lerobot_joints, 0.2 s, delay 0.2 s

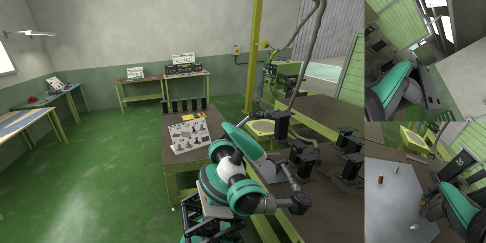R joints 96 8 -85 84 53 -55 39, 576 183 39, 3 10 -99, 71 69 9, 22, tips 15 28 124, 24 66 125, 6 65 126, -10 40 65, -21 39 59. L joints 72 62 -6 111 105 -44 86, 547 203 527, 9 -98 17, -100 -9 1, 69, tips 6 -4 124, 18 -87 125, 3 -88 126, -13 -90 122, -28 -105 102. Torso joints 90. Base. Camera -235 -795 1075, 7 89 -44, 99 -12 -8
{"right_j1.pos": 96.3, "right_j2.pos": 7.6, "right_j3.pos": -84.9, "right_j4.pos": 84.1, "right_j5.pos": 52.7, "right_j6.pos": -55.0, "right_j7.pos": 39.2, "right_grip.pos": 23, "right_thumb_x.pos": 15.0, "right_thumb_y.pos": 28.3, "right_thumb_z.pos": 124.2, "right_index_x.pos": 23.6, "right_index_y.pos": 65.6, "right_index_z.pos": 125.5, "right_middle_x.pos": 5.9, "right_middle_y.pos": 65.3, "right_middle_z.pos": 125.5, "right_ring_x.pos": -9.8, "right_ring_y.pos": 39.5, "right_ring_z.pos": 64.6, "right_little_x.pos": -21.1, "right_little_y.pos": 38.9, "right_little_z.pos": 59.1, "left_j1.pos": 71.6, "left_j2.pos": 61.6, "left_j3.pos": -5.6, "left_j4.pos": 111.5, "left_j5.pos": 105.3, "left_j6.pos": -44.5, "left_j7.pos": 85.8, "left_grip.pos": 72, "left_thumb_x.pos": 6.0, "left_thumb_y.pos": -3.9, "left_thumb_z.pos": 123.6, "left_index_x.pos": 18.1, "left_index_y.pos": -87.0, "left_index_z.pos": 125.3, "left_middle_x.pos": 3.2, "left_middle_y.pos": -88.5, "left_middle_z.pos": 125.5, "left_ring_x.pos": -12.7, "left_ring_y.pos": -89.6, "left_ring_z.pos": 121.7, "left_little_x.pos": -28.0, "left_little_y.pos": -104.6, "left_little_z.pos": 102.1, "t1.pos": 89.7, "forward.pos": 0.0, "left.pos": 0.0, "turn_left.pos": 0.0}

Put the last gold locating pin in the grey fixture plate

{"right_j1.pos": 99.4, "right_j2.pos": 12.0, "right_j3.pos": -81.6, "right_j4.pos": 91.8, "right_j5.pos": 56.5, "right_j6.pos": -60.8, "right_j7.pos": 39.0, "right_grip.pos": 23, "right_thumb_x.pos": 15.0, "right_thumb_y.pos": 28.4, "right_thumb_z.pos": 124.2, "right_index_x.pos": 24.2, "right_index_y.pos": 66.0, "right_index_z.pos": 125.5, "right_middle_x.pos": 5.9, "right_middle_y.pos": 65.2, "right_middle_z.pos": 125.6, "right_ring_x.pos": -9.8, "right_ring_y.pos": 40.5, "right_ring_z.pos": 65.9, "right_little_x.pos": -20.8, "right_little_y.pos": 38.9, "right_little_z.pos": 59.2, "left_j1.pos": 65.9, "left_j2.pos": 62.4, "left_j3.pos": -2.1, "left_j4.pos": 113.5, "left_j5.pos": 106.6, "left_j6.pos": -43.7, "left_j7.pos": 83.8, "left_grip.pos": 56, "left_thumb_x.pos": 16.8, "left_thumb_y.pos": -44.7, "left_thumb_z.pos": 117.9, "left_index_x.pos": 20.4, "left_index_y.pos": -64.1, "left_index_z.pos": 123.3, "left_middle_x.pos": 3.9, "left_middle_y.pos": -77.0, "left_middle_z.pos": 124.2, "left_ring_x.pos": -12.3, "left_ring_y.pos": -83.4, "left_ring_z.pos": 121.7, "left_little_x.pos": -28.2, "left_little_y.pos": -102.5, "left_little_z.pos": 103.7, "t1.pos": 90.5, "forward.pos": 0.0, "left.pos": 0.0, "turn_left.pos": 0.0}
